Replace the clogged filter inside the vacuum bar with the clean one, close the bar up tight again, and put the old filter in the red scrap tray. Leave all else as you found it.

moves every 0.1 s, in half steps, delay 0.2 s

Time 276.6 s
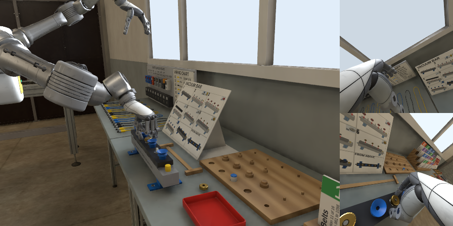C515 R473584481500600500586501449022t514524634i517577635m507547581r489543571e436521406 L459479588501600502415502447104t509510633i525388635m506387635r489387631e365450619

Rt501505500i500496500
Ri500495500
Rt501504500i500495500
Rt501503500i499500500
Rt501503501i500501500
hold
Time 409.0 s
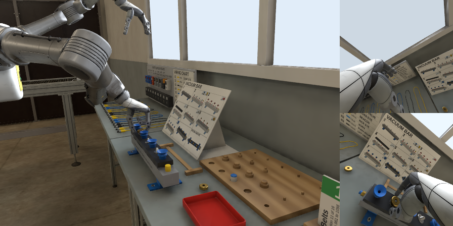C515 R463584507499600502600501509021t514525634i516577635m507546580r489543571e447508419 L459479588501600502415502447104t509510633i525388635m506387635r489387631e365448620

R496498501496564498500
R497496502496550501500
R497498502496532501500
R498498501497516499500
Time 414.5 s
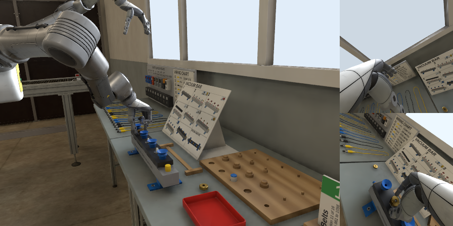C515 R463584506499600500578501563021t514525634i516577635m507547580r489544571e441497407 L459479588501600502415502447104t509510633i525388635m506387635r489387631e365449620

R497498502497596499500
R497498502497594499500
R496500501497586499500e531552580
R496498501497578499500
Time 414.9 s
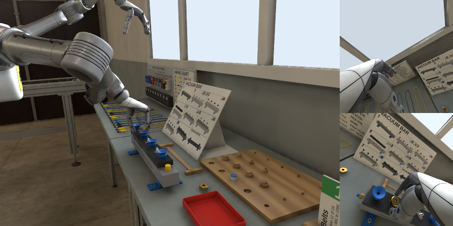C515 R463583507498600502600501501021t514525634i516577635m507547580r489544571e447509419 L459479588501600502415502447104t509510633i525388635m506387635r489387631e365448620

R496498501496566498500
R496498501496550498500
R496498501496532501500
hold
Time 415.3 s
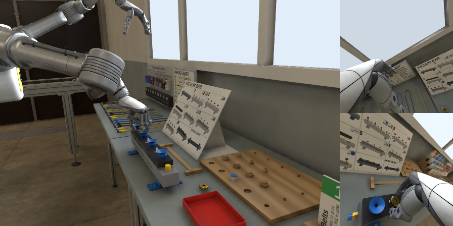C515 R463583506500600502589501455021t514525634i516577635m507547580r489544571e450516430 L459479588501600502415502447104t509510633i525388635m506387635r489387631e365448620

hold
R498498501499500498500
hold
hold
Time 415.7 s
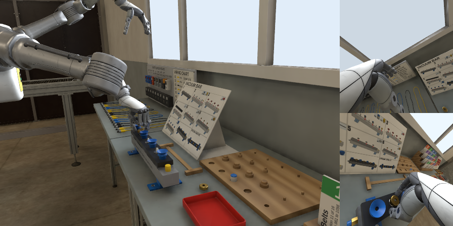C515 R463583506499600500586501450021t514525634i516577635m507547580r489544571e451517432 L459479588501600502415502447104t509510633i525388635m506387635r489387631e365448620

Rt501503500i500498500
Rt501505500i500496500
hold
Rt501504500i500496500
Rt501503500i500496500
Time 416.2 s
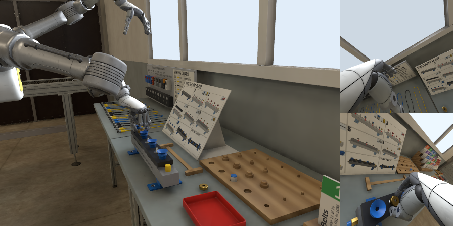C515 R463583507500600500586500450016t515529634i516574635m507547580r489544571e451517432 L459479588501600502415502447104t509510633i525388635m506387635r489387631e365448620

Rt501503500i500496500
Rt500499500i499500500
Rt500503499i500496499m500500499r500500499
Rt500508498i501492498m500500497r500500497
Rt501511497i502489497m500500496
R496498501500492500500t501510498r500500497
R496498501500480500500t500510498m500500497r500500497e499484488
R496498501500462500500t500510498i501490498m500500497r500500497
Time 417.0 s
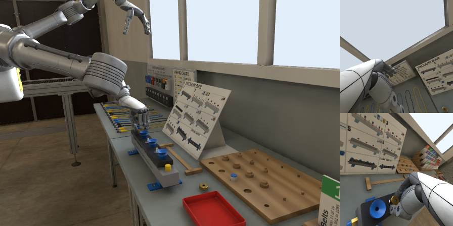C515 R463584506500600500587500450011t516532634i517571635m507547577r489544568e451517432 L459479588501600502415502447104t509510633i525388635m506387635r489387631e365448620

R497498499500444500500t500509498m500500497r500500497
R497498499501430502500t500509497m500500497r500501497
R497498499501418502500t501509497i502489497m500500497r500501497
R497498499503410501500t501509497m500500497r500501497e471446426
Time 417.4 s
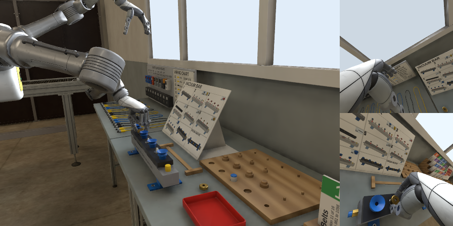C515 R463584507499600500598500479011t516533634i516572635m507547573r489544565e449511424 L459479588501600502415502447104t509510633i525388635m506387635r489387631e365448620

R497498499503404501500t501509498m500500497r500501498
R497498499503404501500t500509498m500501497r500501498
R496498501503406501500t500510498r500501499e473446453
R496496501503412501500t500510498r500501499
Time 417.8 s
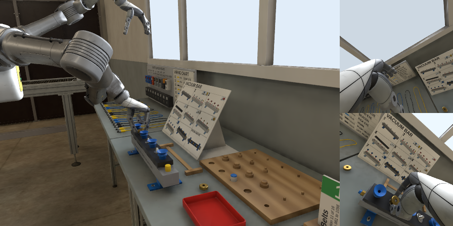C515 R463584506499600499591501541011t516532634i517571635m507547569r489545561e443501410 L459479588501600502415502447104t509510633i525388635m506387635r489387631e365448620

R498496501503420501500t500510498
R498498501503434501500t500510498
R498498501503450501500t501510497
R497496499501468502500
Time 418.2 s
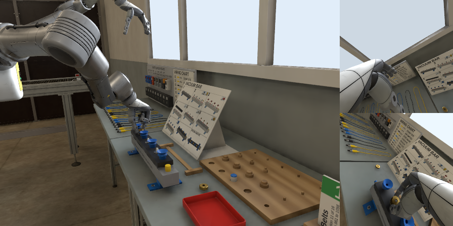C515 R463584506500600499552501585011t515532634i517570635m507548568r489546560e440491406 L459479588501600502415502447104t509510633i525388635m506387635r489387631e365448620

hold
R497498502
hold
hold
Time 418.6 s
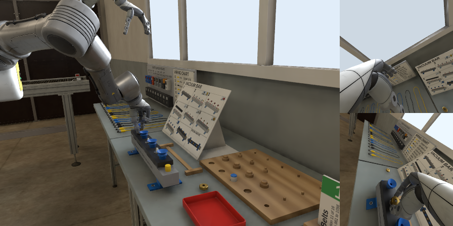C515 R463584506499600499535501594011t515532634i517570635m507548568r489546560e441488407 L459479588501600502415502447104t509510633i525388635m506387635r489387631e365448620

Rt500505499i500496499
Rt500500501i500500501
Rt500499500i500501500
hold
Rt500500499i500501499
Rt500499500i500502500
Rt499497500i500504500
Ri500502500
Rt499497500i500501500m500499502r500499502
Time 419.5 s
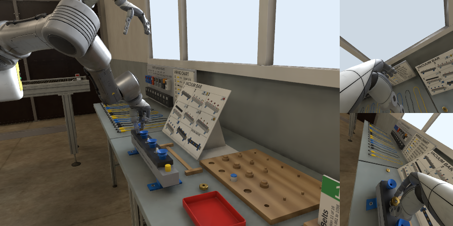C515 R463583506499600499535501594016t515529634i517573635m507548568r489546560e441488407 L459479588501600502415502447104t509510633i525388635m506387635r489387631e365448620

Ri500501501m500499506r500498505
R497498499500506500500t500498500m500498508r500497507
R497498499500520500500i500501500m500499508r500498507
R496498501500538500500i500501500m500500506r500499506
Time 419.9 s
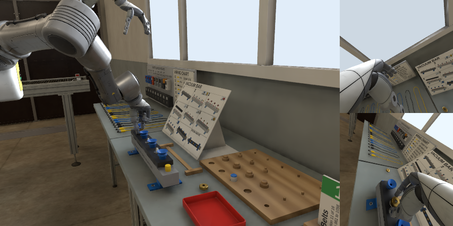C515 R463583506499600499535501593019t514526634i516575635m507547572r489545563e441488407 L459479588501600502415502447104t509510633i525388635m506387635r489387631e365448620

R496498501500556500500e502536499
R498498501499570498500
R498498501501582497500m499500501
R497498502501590497500r500500501e524554539
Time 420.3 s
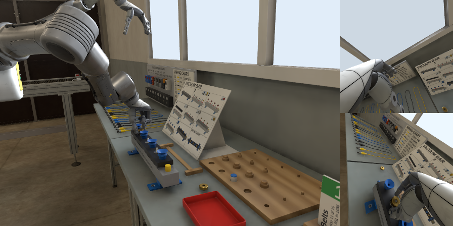C515 R463583506498600499562501578021t514525634i517577636m507547579r489543570e440495406 L459479588501600502415502447104t509510633i525388635m506387635r489387631e365448620

R497498502499596498500m500500501
R497498502497596499500
R497498502497594499500
R496498501497586499500e531550580
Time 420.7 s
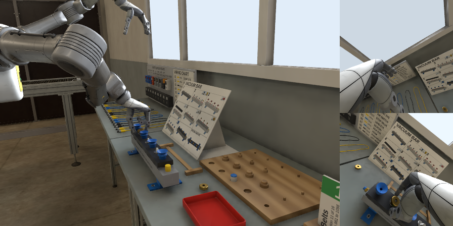C515 R463583507499600501597501526021t514525634i517577636m507547580r489543571e445506415 L459479588501600502415502447104t509510633i525388635m506387635r489387631e365449620

R496498501496578498500
R497498499494566499500
R497498499496550501500
R497498499497532499500
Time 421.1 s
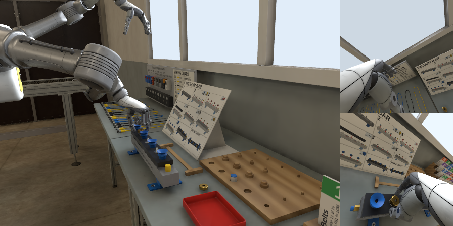C515 R463583507499600502595501467021t514525634i517577636m507547580r489543571e450515428 L459479588501600502415502447104t509510633i525388635m506387635r489387631e365449620

hold
R497498502497504499500
hold
hold
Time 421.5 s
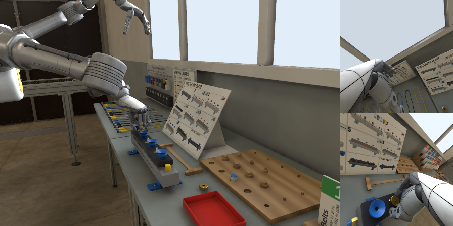C515 R463583506500600501586501450021t514525634i517577636m507547580r489543571e451518432 L459479588501600502415502447104t509510633i525388635m506387635r489387631e365449620

Rt501503500i500496500
R497498499t501505500i500495500
Ri500494500
Rt501504500i500494500
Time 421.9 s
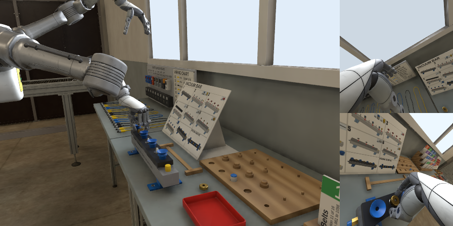C515 R463583507500600500586500450018t515526634i517575636m507547580r489543571e451518433 L459479588501600502415502447104t509510633i525388635m506387635r489387631e365449620

Rt501504500i500500499
Ri500500499
Rt500499500i500497499
Rt500502499i500491499m500500499r500500499
Rt500505499i501490499m500500497r500500497
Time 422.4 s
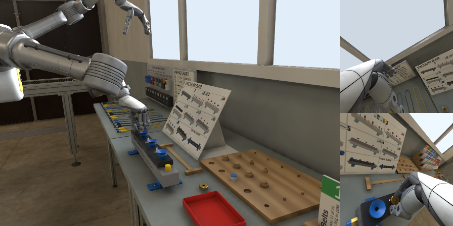C515 R463583506500600500586500450013t515531634i516573636m507547580r489543571e451518432 L459479588501600502415502447104t509510633i525388635m506387635r489387631e365449620

Rt500504499i501492498m500500496
R496498501500492500500t500505499i501492498r500500497
R497498502500478500500t500506499i501491498m500500497r500500497
R497498502500462500500t500507498i501489497m500500497r500500497e497474471
R496498501500444500500t500508498m500500497r500500497
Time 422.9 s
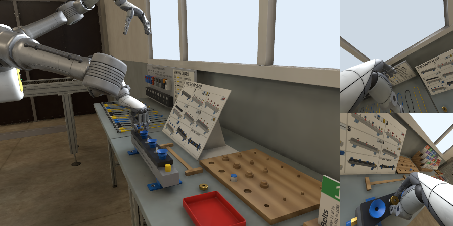C515 R463583506500600500588500453011t515532634i516571636m507547576r489543568e450517431 L459479588501600502415502447104t509510633i525388635m506387635r489387631e365449620

R496498501503430501500t500508498i502488497m500500497r500501497
R496496501503418501500t500509498i502487497m500500497r500501497
R496496501503410501500t500509498m500500497r500501497e470446428
R496498501502404499500t500509498m500500497
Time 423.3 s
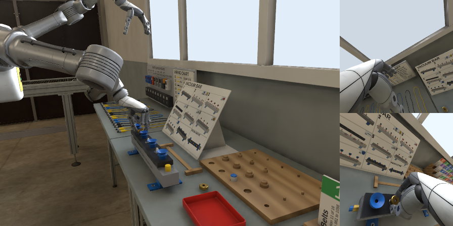C515 R463583506499600500600501492011t516532634i516571635m507547572r489544564e447509420 L459479588501600502415502447104t509510633i525388635m506387635r489387631e365449620

R496498501503404501500t500509498m500501498r500501498
R497498499501406502500t500509497m500501498
R497498499501412502500t500509497m500502499r500502499
R497496499503420501500t500509497
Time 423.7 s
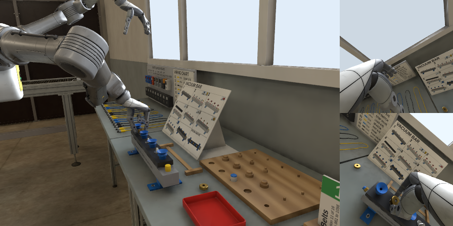C515 R463583506500600499583501555011t516532634i516571636m507547569r489545561e441498408 L459479588501600502415502447104t509510633i525388635m506387635r489387631e365448620

R497496499504434502500t500510498e500456500 Le504502495
R496498501503450501500t500510498
R496498501501468502500t500510498
Rt500510497
